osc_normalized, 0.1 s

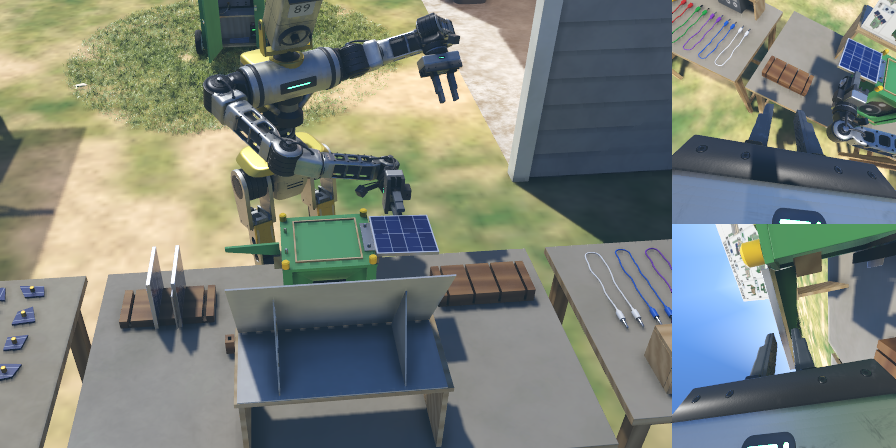R 623 16 243, 91 -41 0, -1 -3 -100, 22. L 433 298 413, 70 -12 -71, -17 -99 0, 30. Base. Camera 1822 -864 1334, -69 40 -61, 50 87 0

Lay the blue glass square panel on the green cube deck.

[-0.046, 0.002, 0.042, 0.038, 0.011, -0.005, 0.60, 0.000, 0.000, 0.000, 0.000, 0.000, 0.000, 0.46, 0.000, 0.000, 0.000]
